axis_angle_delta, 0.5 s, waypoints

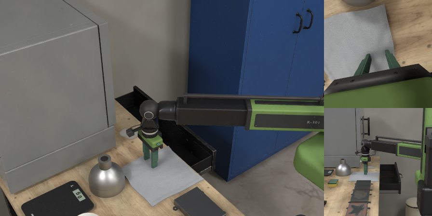R 524 581 918, 1 0 -100, 100 -4 1, 45. Camera -533 1293 2121, 65 -47 -59, -59 -81 0

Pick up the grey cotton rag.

position: 0.0 0.0 -0.2
